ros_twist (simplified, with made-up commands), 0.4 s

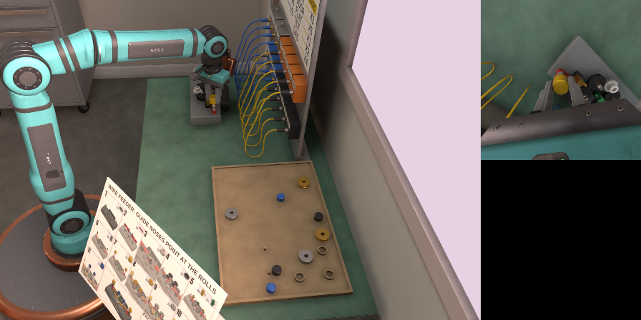R 654 24 106, 0 0 -100, -54 84 0, 29. Base. Camera 192 -1101 1018, 32 63 -71, 90 -44 2

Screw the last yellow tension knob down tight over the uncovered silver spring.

twist: {linear: {x: 0.000, y: 0.001, z: 0.000}, angular: {x: 0.00, y: 0.00, z: -2.00}}
gripper: {position: 0.000}
cmd_vel: {linear: {x: 0.000, y: 0.000}, angular: {z: 0.000}}
